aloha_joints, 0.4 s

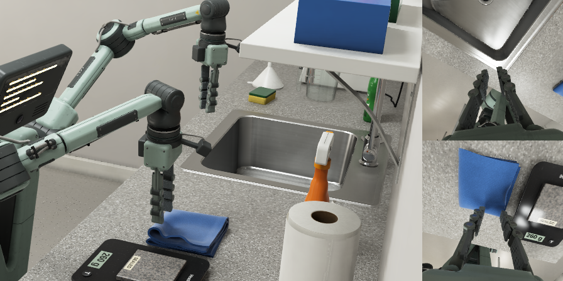R joints 127 27 -97 87 -55 97 -119, 510 -53 983, 0 9 -100, 0 -100 -9, 38. L joints -17 130 42 81 -53 112 -116, 460 389 1069, 0 0 -100, 71 -70 0, 22. Torso joints 201. Camera 929 -1227 1623, -25 90 -36, 95 30 7
[-0.295, 2.267, 0.731, 1.418, -0.920, 1.947, -2.016, 0.19, 2.214, 0.477, -1.697, 1.523, -0.961, 1.688, -2.070, 0.32, 0.201]

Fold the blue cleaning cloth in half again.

[-0.295, 2.266, 0.731, 1.418, -0.920, 1.946, -2.016, 0.19, 2.188, 0.430, -1.730, 1.571, -1.009, 1.684, -2.017, 0.35, 0.201]
